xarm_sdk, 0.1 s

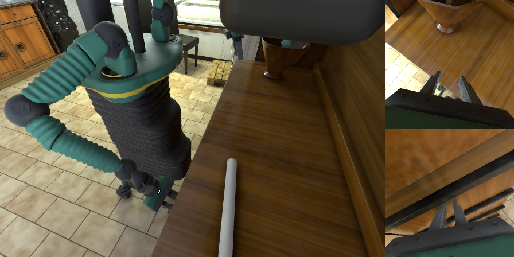R 402 -448 71, 76 0 -65, -17 -97 -20, 20. L 438 269 386, 31 13 -94, 40 -91 0, 50. Camera 513 -698 751, -23 69 -69, 94 33 2
right.set_servo_cartesian([402.4, -448.3, 70.7, -162.7, -47.5, -22.7])
right.set_gripper_position(154)
left.set_servo_cartesian([438.4, 268.7, 385.9, 179.8, -19.9, 23.9])
left.set_gripper_position(389)

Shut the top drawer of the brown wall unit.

right.set_servo_cartesian([396.0, -448.1, 71.9, -162.7, -47.4, -22.7])
right.set_gripper_position(156)
left.set_servo_cartesian([438.8, 268.6, 385.7, 179.8, -19.8, 23.9])
